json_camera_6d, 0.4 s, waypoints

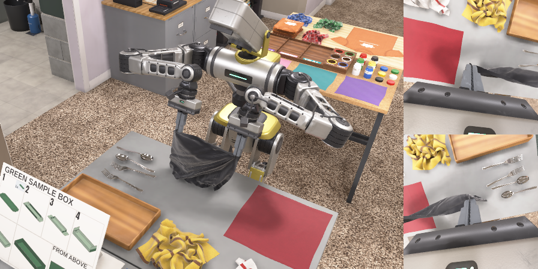R -81 -22 1507, -22 92 33, -86 -34 39, 2. L 124 60 1417, -23 91 34, -86 -35 38, 2. Base. Camera 1952, 5 -80 -59
{"right": {"position": [-0.081, -0.022, 1.507], "rotation": [-0.469, 0.197, -0.861, -0.856, -0.340, 0.389], "gripper": 0.002}, "left": {"position": [0.124, 0.060, 1.417], "rotation": [-0.463, 0.201, -0.863, -0.856, -0.352, 0.377], "gripper": 0.002}, "base": [0.000, 0.000, 0.000]}

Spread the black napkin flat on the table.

{"right": {"position": [-0.110, -0.038, 1.459], "rotation": [-0.448, 0.113, -0.887, -0.855, -0.343, 0.388], "gripper": 0.000}, "left": {"position": [0.098, 0.044, 1.367], "rotation": [-0.441, 0.118, -0.890, -0.856, -0.352, 0.378], "gripper": 0.000}, "base": [0.000, 0.000, 0.000]}
